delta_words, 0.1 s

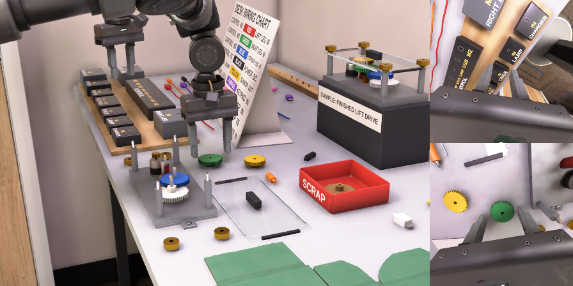R -23 434 1136, 0 100 0, -95 0 -33, 62. L -240 318 1390, 0 100 0, -81 0 -59, 35. Base. Camera 1272, -1 35 94, 100 3 0

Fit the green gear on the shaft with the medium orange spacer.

R down 1 tipaway 0 open 3 L right 0 B500500500
